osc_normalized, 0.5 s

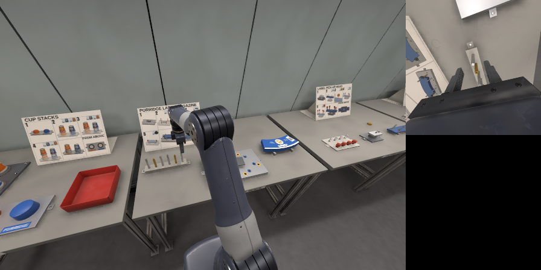R 593 113 1012, 0 0 -100, -100 1 0, 50. Base. Head -14 39. Camera 25 133 1553, 75 -19 -63, -25 -97 0

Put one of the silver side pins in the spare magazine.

[0.002, 0.015, -0.177, -0.005, -0.011, 0.000, 0.37, 0.000, 0.000, 0.000, 0.000, 0.000]
